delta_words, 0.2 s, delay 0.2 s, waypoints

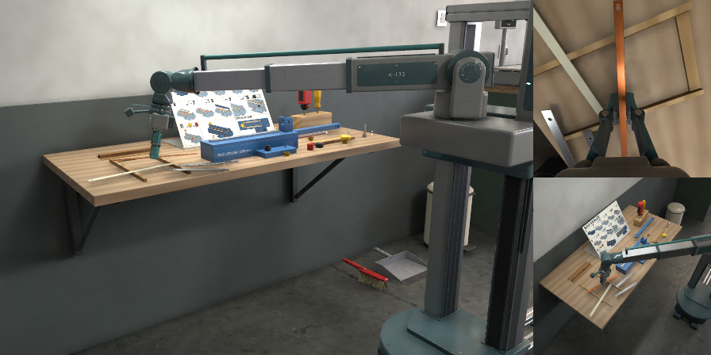R -362 365 1583, -20 98 -4, -28 -2 96, 11. Base. Camera 1227, 0 27 96, 100 1 0

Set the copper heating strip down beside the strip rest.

R left 13 down 10 away 13 tipaway 0 close 11 B500500500
